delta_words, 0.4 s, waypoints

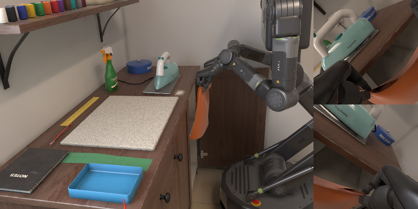R 256 530 1635, -17 98 6, -92 -18 34, 0, tips 14 38 125, 17 52 126, 6 45 63, -10 43 56, -22 42 50. L 195 509 1413, -15 98 9, 83 18 -52, 0, tips 9 -41 125, 17 -50 125, 6 -45 63, -10 -43 56, -22 -42 51. Camera 1301, -3 38 93, 100 7 0

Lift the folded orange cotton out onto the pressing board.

R left 1 down 1 tipaway 0t502521492i504481493m500500500r500500500l500500500 L down 1 tipaway 1t508480493i504520491m500501501r500500500l501502502
